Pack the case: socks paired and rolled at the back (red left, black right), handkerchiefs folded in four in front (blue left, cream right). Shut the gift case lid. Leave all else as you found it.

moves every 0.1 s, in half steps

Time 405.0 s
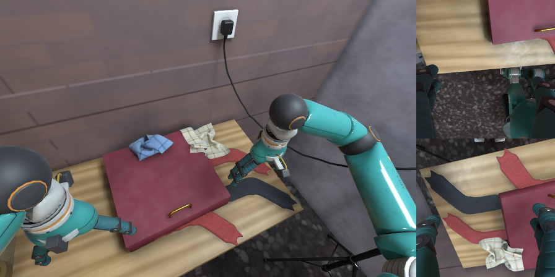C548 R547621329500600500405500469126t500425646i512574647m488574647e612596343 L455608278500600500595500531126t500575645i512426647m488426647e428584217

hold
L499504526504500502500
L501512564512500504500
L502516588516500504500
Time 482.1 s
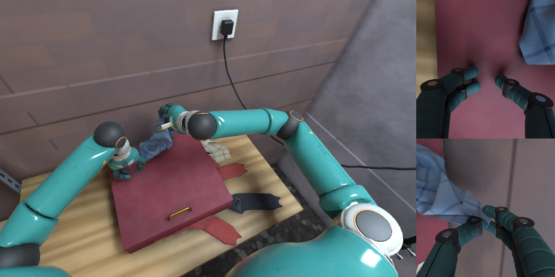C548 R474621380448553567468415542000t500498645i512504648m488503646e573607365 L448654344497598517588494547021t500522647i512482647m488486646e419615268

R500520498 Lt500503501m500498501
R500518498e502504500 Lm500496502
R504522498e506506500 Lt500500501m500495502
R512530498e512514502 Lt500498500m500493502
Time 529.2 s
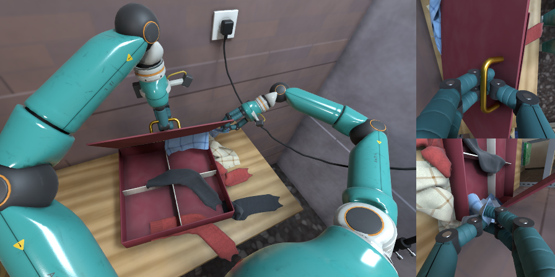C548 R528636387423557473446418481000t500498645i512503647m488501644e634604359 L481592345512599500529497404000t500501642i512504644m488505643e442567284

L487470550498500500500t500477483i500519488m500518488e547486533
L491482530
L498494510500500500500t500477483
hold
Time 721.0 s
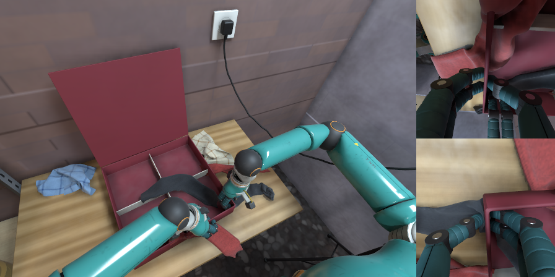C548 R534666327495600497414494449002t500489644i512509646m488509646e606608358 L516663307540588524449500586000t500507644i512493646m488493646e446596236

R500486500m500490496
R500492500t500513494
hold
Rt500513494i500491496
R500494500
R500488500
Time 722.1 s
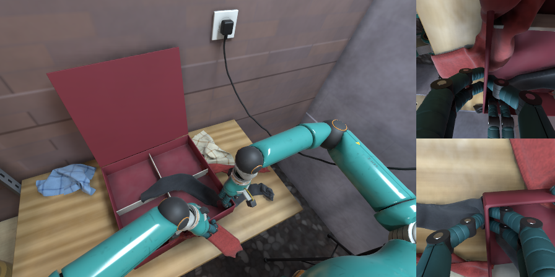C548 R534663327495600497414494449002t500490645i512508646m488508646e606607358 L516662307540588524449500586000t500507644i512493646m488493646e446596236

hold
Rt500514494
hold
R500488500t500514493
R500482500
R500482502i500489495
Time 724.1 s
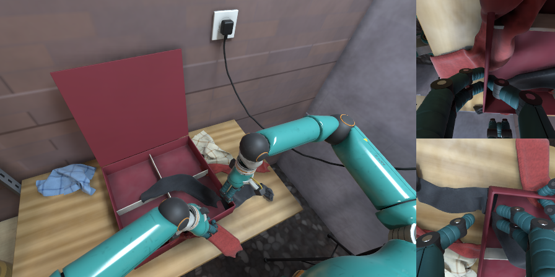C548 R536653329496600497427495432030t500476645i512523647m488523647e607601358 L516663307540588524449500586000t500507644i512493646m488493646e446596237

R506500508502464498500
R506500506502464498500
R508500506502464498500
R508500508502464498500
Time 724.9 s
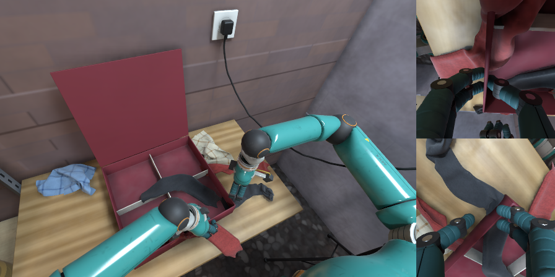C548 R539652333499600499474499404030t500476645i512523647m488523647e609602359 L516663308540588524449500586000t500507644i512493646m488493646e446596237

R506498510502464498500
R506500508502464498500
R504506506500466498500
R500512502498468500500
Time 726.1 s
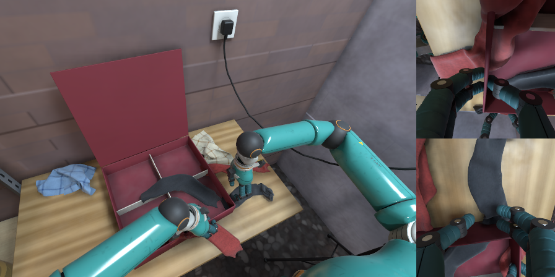C548 R539660336502600496547495412030t500476645i512523647m488523647e609608360 L516663308540588524449500586000t500507644i512493646m488493646e446596237

R498510500500482500500
hold
R500500500
hold
R500502500
R498520496
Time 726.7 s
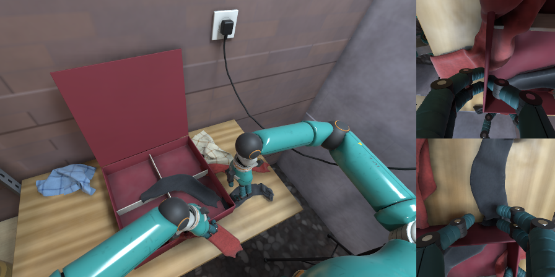C548 R539661336503600496551495414030t500476645i512523647m488523647e609609359 L516663308540588524449500586000t500507644i512493646m488493646e446596237

R494536494e496514500
R496536496e496512500
R498526498
R498524498
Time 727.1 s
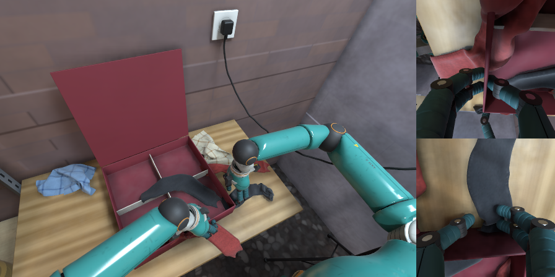C548 R538667335503600496551495414030t500476645i512523647m488523647e608612359 L516663307540588524449500586000t500507644i512493646m488493646e446597236

R498524500
R498514500
hold
hold
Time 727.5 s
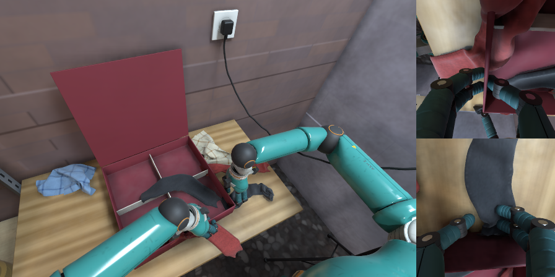C548 R538671335503600496551495414030t500476645i512523647m488523647e608614359 L516663308540588524449500586000t500507644i512493646m488493646e446597236

R502504500t500502500i500498500m500498500
Rt500505499i500495499m500495499
R502504496t500516495i500487496m500487496
R504504494t500520493i500484495m500484495
R504502494t500525488i500480492m500480492
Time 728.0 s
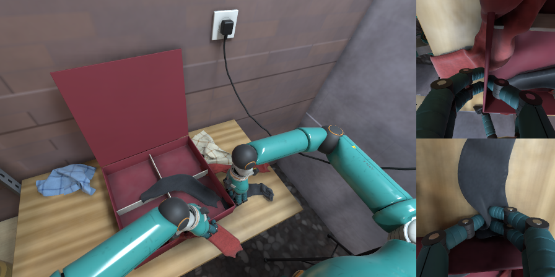C548 R538671334503600496551495414006t500490641i512512644m488512644e608614359 L516663308540588524449500586000t500507644i512493646m488493646e446597236

R504500494t500523487i500480491m500480491
R504498494t500518490i500483493m500483493
R504498496i500483493
R502500496i500483492
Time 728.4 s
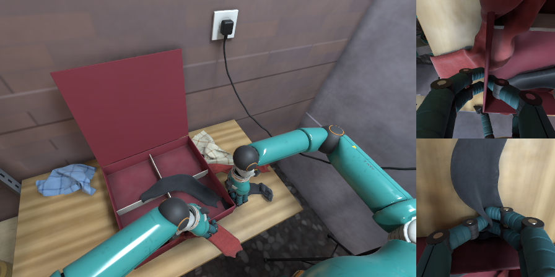C548 R539671333503600496551495414000t500495640i512507643m488507643e608614359 L516663308540588524449500586000t500507644i512493646m488493646e446597236

Rt500519489i500482492m500482492
R500500498t500520488i500482491
Rm500482491
Rt500521487i500481490m500481490
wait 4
R502482498 L500502500
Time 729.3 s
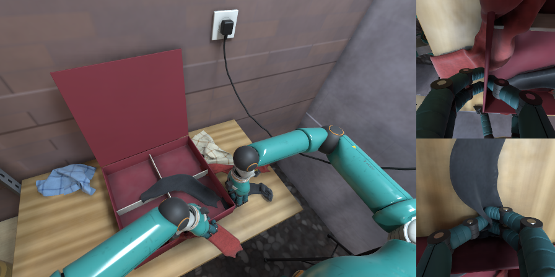C548 R539671333503600496551495414000t500496640i512507644m488507644e608614359 L516663308540588524449500586000t500507644i512493646m488493646e446597236

R502466496 L500506500
R502472498
hold
hold
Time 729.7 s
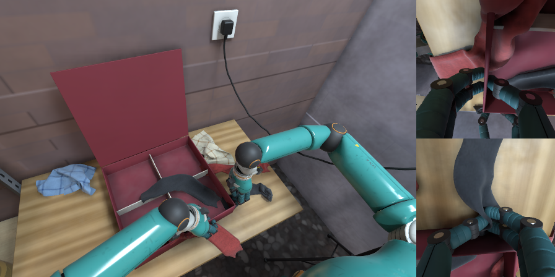C548 R540666332503600496551495414000t500496640i512507644m488507644e608611359 L516663308540588524449500586000t500507644i512493646m488493646e446597236

hold
hold
R500492498
R500484496
R500480494
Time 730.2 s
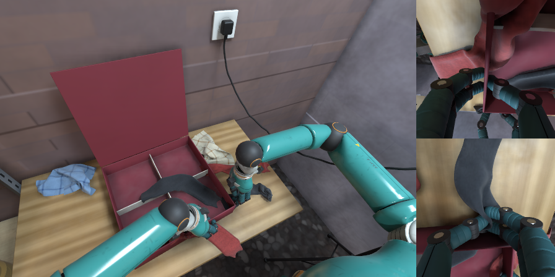C548 R540665332503600496551495414000t500496640i512507644m488507644e608611359 L516663308540588524449500586000t500507644i512493646m488493646e446597236

R502482494
R502488496
hold
hold
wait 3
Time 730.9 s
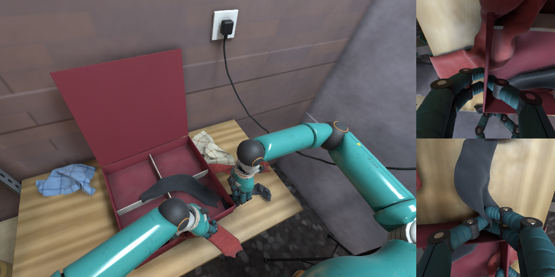C548 R540662331503600496551495414000t500496640i512507644m488507644e608609359 L516663308540588524449500586000t500507644i512493646m488493646e446597236

R502486496
R502474492
R502480494
R500492498
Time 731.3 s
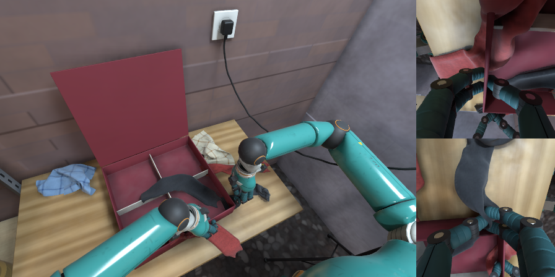C548 R540659330503600496551495414000t500496641i512507644m488506644e608608359 L516663308541588524449500586000t500507644i512493646m488493646e446597236

hold
Ri500480490
hold
Rm500481490
hold
R502490498t500522486
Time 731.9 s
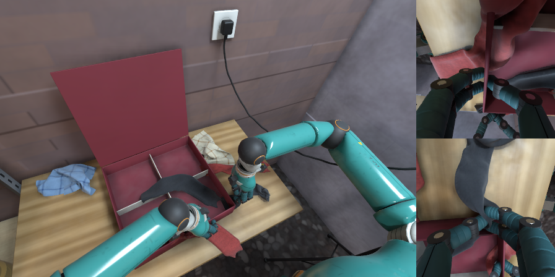C548 R540659330503600496551495414000t500495641i512506644m488506644e608608359 L516663308541588524449500586000t500507644i512493646m488493646e446597236

R504476494m500481489
R504474492i500480489
Rt500523486
R502490498m500480489
hold
Rt500523485i500479489
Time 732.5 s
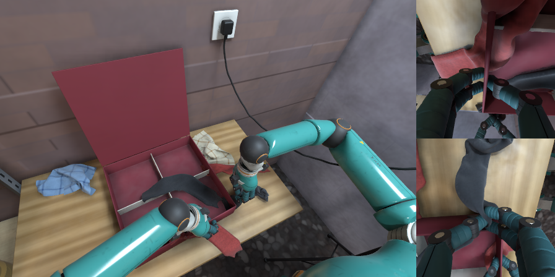C548 R541656329503600496551495414000t500495642i512506645m488506645e608606359 L516663307541588524449500586000t500507644i512493646m488493646e446597236

hold
Rt500524485m500479488
hold
R502482494i500479488
R502470490e500476498
R502472490t500525484i500478488m500479487
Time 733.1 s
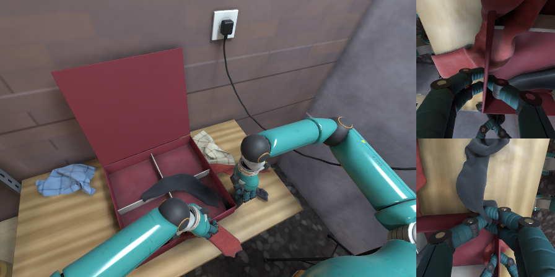C548 R541653328503600496551495414000t500495642i512505645m488504645e608604359 L516662307541588524449500586000t500507644i512493646m488493646e446597236

hold
hold
Rm500479487
hold
Rt500526483
Ri500478487
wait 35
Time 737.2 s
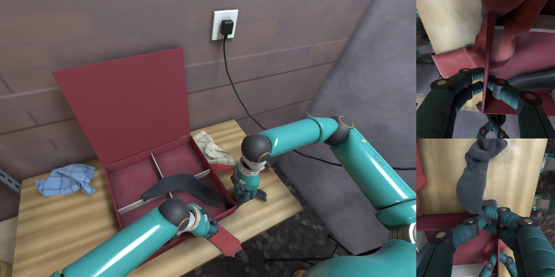C548 R541653328503600496551495414000t500495643i512505645m488504645e607603359 L517662307541588524449500586000t500507644i512493646m488492646e446596236

R500502502 L494510502
R500514508 L494508502
R500520512
R500522516 L496504502
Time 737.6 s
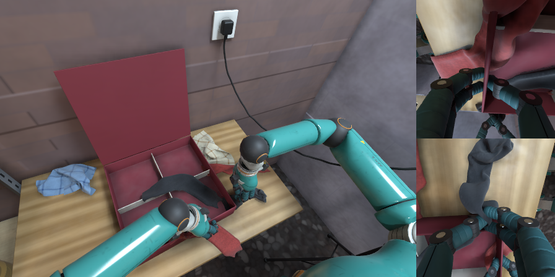C548 R541656329503600496551495414000t500495643i512505645m488504645e608605359 L516663307541588524449500586000t500507644i512493646m488493647e446597236

R500524516 L498500502
R500526514498500502500 L498498502t500478487i500520490m500522488
R502522512494500512500 Lt500492497i500507498m500508497
R504514510489500524500 L498498500t500501500i500499500m500499500
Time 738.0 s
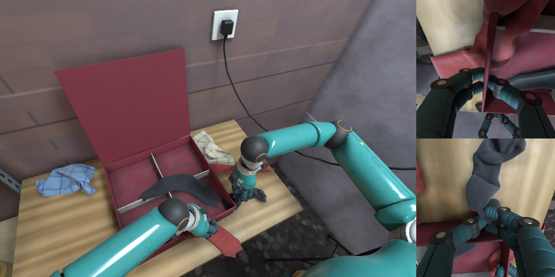C548 R541661332499600494551495414000t500495643i512505645m488504645e611609360 L516663307541588524449500586000t500508645i512492646m488492647e446597236

R504510510487502530500 Lt500502500i500498500m500498500
R504510510485502530500 Lt500499499i500501499m500501499
R504512508485500530500 Lt500499499i500500499m500500499
R504512508485500530500 Lt500503499i500497499m500497499
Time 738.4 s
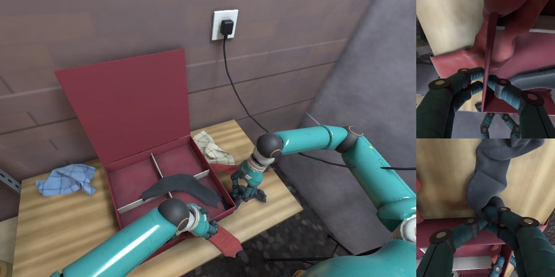C548 R541663334477596484552498414000t500495643i512505645m488504645e626616362 L516663307540588524449500586002t500510645i512490646m488490647e446596236

R504512510485500530500 Lt500509500i500491500m500491500
R504512510485500530500e564528495 Lt500507500i500495500m500494500
R502512510485500530500 Lt500508501i500492501m500492500
R502512508485502528500 Lm500496500
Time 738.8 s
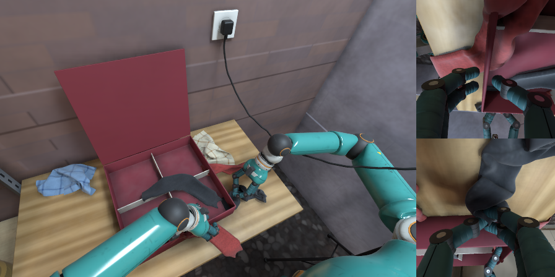C548 R541666336455585473552500414000t500496642i512505645m488504645e640623361 L516663307540588524449500586019t500519645i512482647m488482646e446597236

R502508504492502516500
hold
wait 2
Lt500501500
L502500500
